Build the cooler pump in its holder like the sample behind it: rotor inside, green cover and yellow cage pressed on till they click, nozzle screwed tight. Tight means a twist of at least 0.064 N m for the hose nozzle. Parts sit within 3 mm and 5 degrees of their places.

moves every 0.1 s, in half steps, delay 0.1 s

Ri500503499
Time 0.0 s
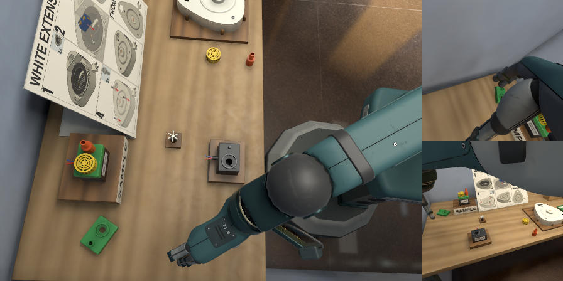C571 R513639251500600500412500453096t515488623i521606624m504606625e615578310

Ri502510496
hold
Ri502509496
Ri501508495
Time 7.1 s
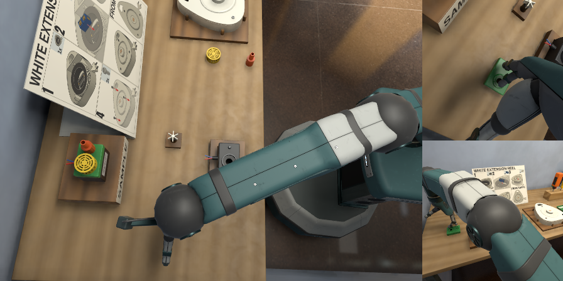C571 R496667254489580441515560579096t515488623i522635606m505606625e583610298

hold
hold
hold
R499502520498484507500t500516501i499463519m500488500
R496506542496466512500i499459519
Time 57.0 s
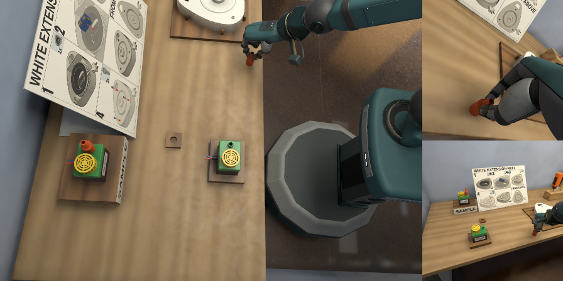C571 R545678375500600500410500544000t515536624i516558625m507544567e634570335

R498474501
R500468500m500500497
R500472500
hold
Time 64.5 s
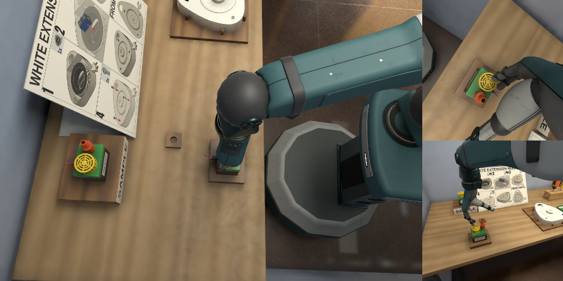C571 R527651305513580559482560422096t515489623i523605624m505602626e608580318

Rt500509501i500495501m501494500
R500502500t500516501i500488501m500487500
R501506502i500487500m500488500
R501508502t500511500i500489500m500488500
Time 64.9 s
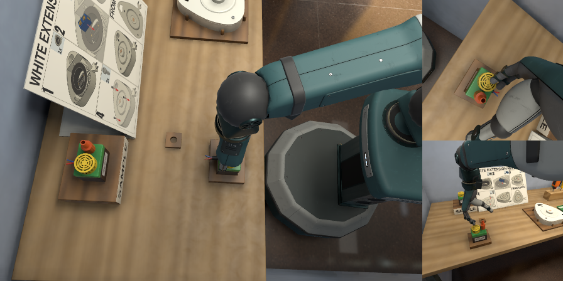C571 R527651305513580559482560422080t515500624i524596626m506595625e608580318

R500510500t500513500i500489500m500488500
R500512500t500514500i500488500m500488500
R500514500t500512500i500489500m500488500
R500514500t500510500i500488500m500488500
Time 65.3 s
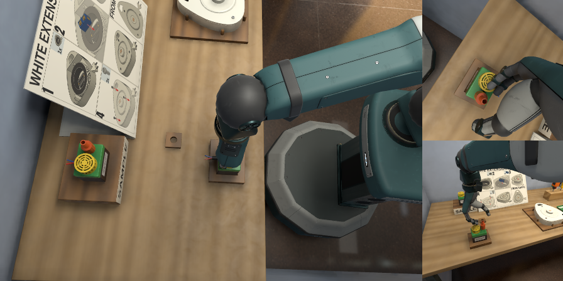C571 R527654305513580559482560422047t515517624i524579625m506579625e607580318

R498516501t500501500i500498500m500499500
R498516501t501513497i500493498m500494498
R500512500t500503500i500495500m500495500
R500506500t500502500i500496500m500496500
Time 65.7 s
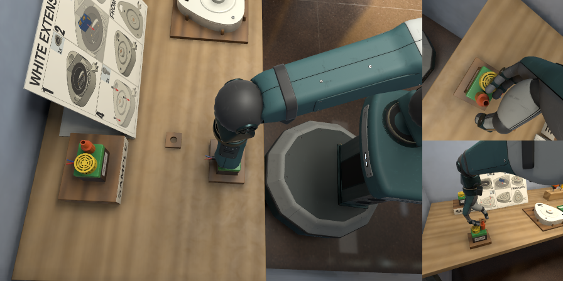C571 R527657305513580559482560422031t515526623i524572625m506572624e607581318

Rt500499500i500501500
Rt501515497i499494499m500493498
Rt500498500i500501500m500501500
Rt500505499i500496499m500497499
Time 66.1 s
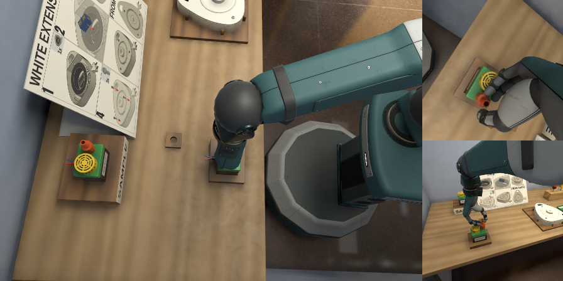C571 R527657305513580559482560422019t516532623i523567625m506566624e607581318

Rt499498502i501498501m500498502
R503502501t500500501m500497501
R504504500t500501501i500498501m500497501
R502504499t500503500i500495500m500495500
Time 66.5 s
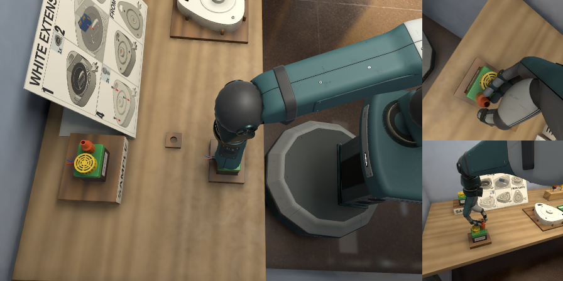C571 R527658305513580559482560422019t515530624i524565625m506564625e607581318

Ri500495500m500495500
R500502500t500503500i500495500m500495500
R503502501t500503500i500495500m500495500
R501502502t500499500i500494500m500494500
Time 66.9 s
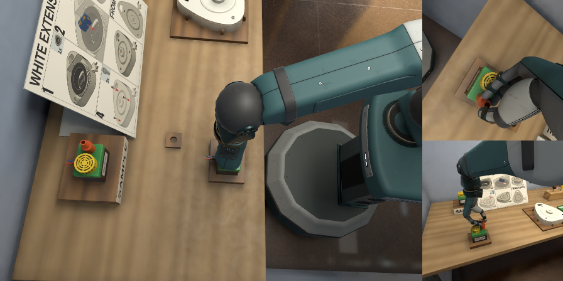C571 R527658305513580559482560422011t515533624i524560626m506559626e607581318

Ri500500499m500494500
R501502502m500493499
Rt500505499i499497499m500498498
Rt500510498i499493499m500496497
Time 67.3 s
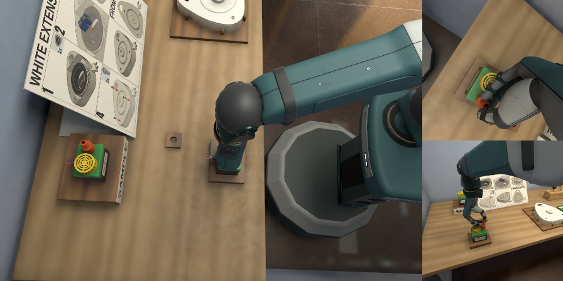C571 R527658305513580559482560422009t516531624i524558625m506554626e607581318

R500500500500502500500t501513497i499491499m500496497
R498502501500520500500t501510497i499493498
R495502504500542500500t501511496i498492497
R494502507499570498500t502513496
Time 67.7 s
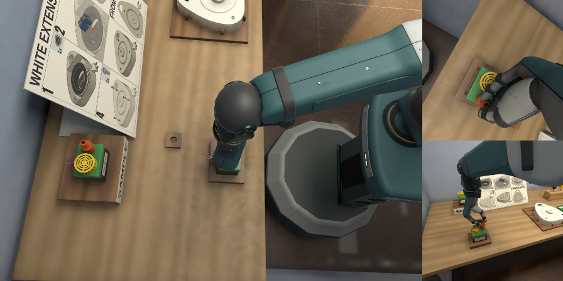C571 R527658305522580556470560426006t515533624i525556626m507553624e606581318

R494502507499594498500i498492497
R493502509500606500500
R495502510500608500500
R497502510500606500500
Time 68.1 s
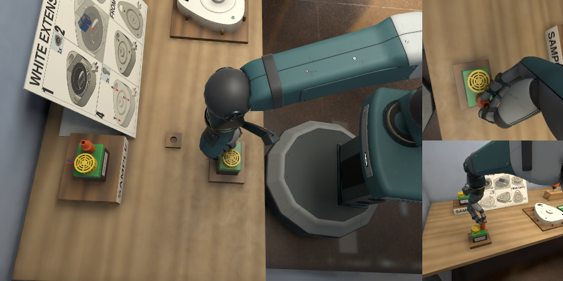C571 R527658306552580530431560460006t514533624i525556626m506553624e604582320

R500502511500606500500
R502502512500606500500
R504502511500606500500
R507502512500608500500
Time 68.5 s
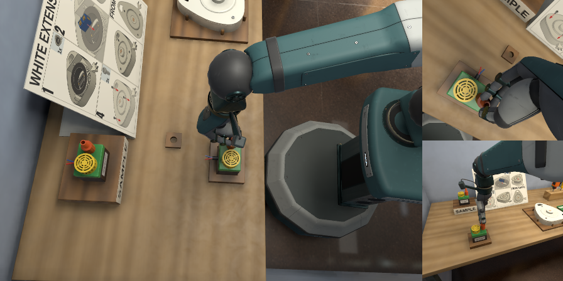C571 R527659307556580478426560530006t514533624i525556626m506553624e607580323

R508502510500606500500
R509502507500606500500
R510502505500606500500
R510502503500606500500
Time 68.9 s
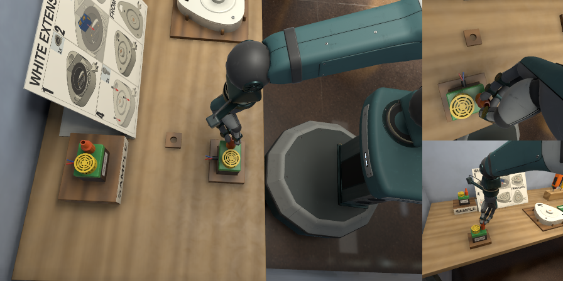C571 R528659307522580444471560574006t514533624i525556626m506552624e614577325

R511502500500606500500
R512500498500606500500
R511500496500606500500
R509500495499606498500
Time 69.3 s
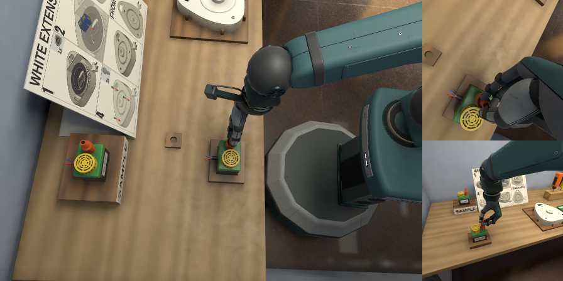C571 R529659307474580445533561572005t514534624i525556626m506552624e620574324

R508500493499602498500
R504502492500586500500
R502502495500564500500
R501502497499534498500
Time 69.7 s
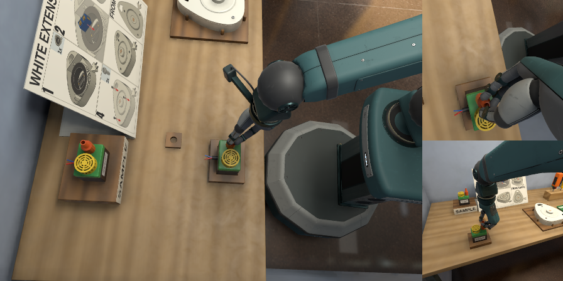C571 R529659306446579472570561537005t514534624i525556626m506552624e622574323

hold
hold
R498496501500500500500t502512496
R498490501500496500500t502508498i498498499m500502500
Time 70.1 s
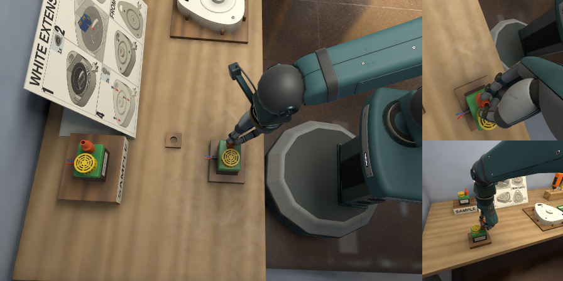C571 R529659306445580475573560533005t514534624i525556626m507553624e622574323

R497486503500478500500t501498500i499506500m500510501
R496484506500456500500t501491501i501510500m500514501
R495490508500428500500t500489501i500511500m500514501
R492496507500404500500m500509500
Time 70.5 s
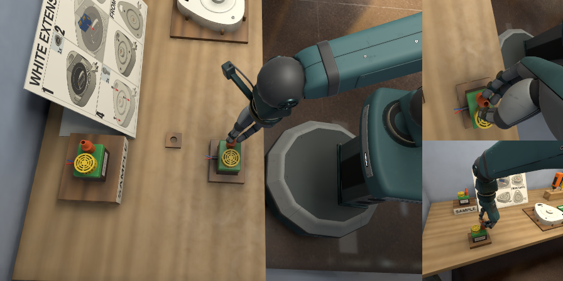C571 R528656307457580458558560555023t515528624i525566626m507566625e622574324

R491498505500392500500i499503500m500503500
R489500504500390500500
R488500502500392500500m500499500
R489500500501392502500
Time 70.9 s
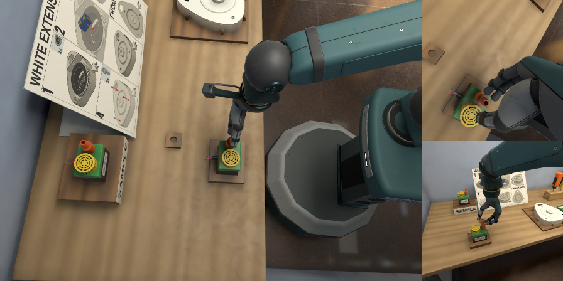C571 R528656307502580440499560580029t515525624i524569626m507569625e617575325

R489500498499390503500
R488500496500390500500
R489500493500392500500
R492500490500392500500
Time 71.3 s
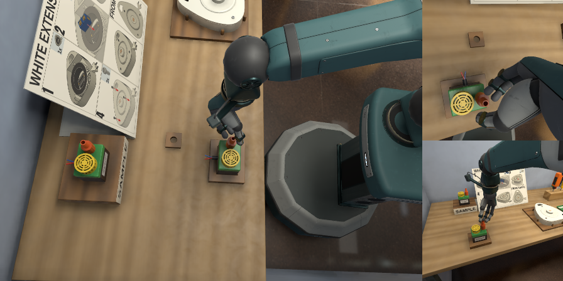C571 R527656307542580456446560558029t515525624i524569626m506569625e611578324

R496498489500392500500
R498500488500392500500
R500500487500390500500
R502502489500390500500
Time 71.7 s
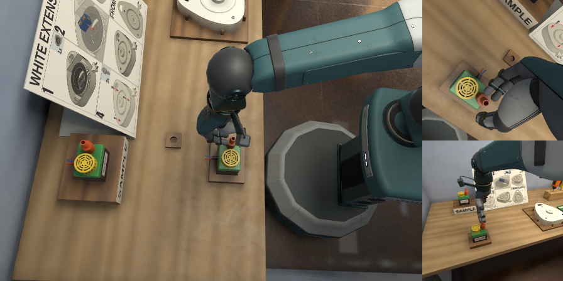C571 R527656306561580501420561499029t515525624i524569626m506569625e605581322

R505500490500392500500
R507500491500392500500
R509500490500392500500
R511500494500392500500
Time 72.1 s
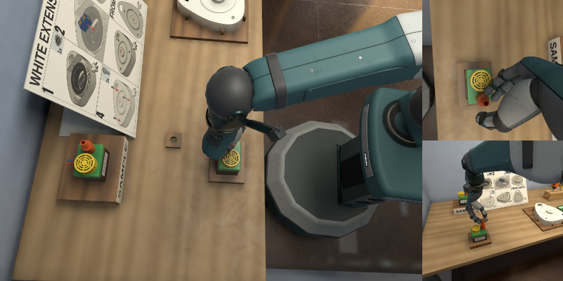C571 R527656305535580549454560435029t515525624i524569626m506569625e605582319

R511498496500392500500
R512500498500392500500
R513500500500390500500
R512498504500392500500
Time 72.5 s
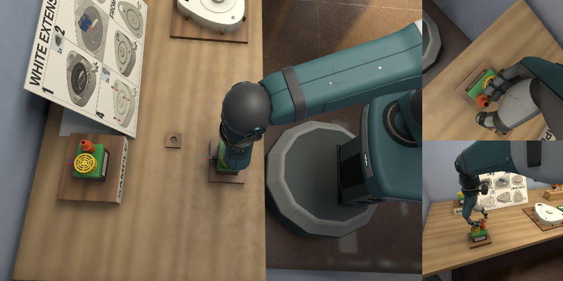C571 R528656305493580560509560421029t515525624i524569626m506569625e609580318

R511498507500392500500
R509500507500392500500
R508502510501392497500
R506504511501394497500
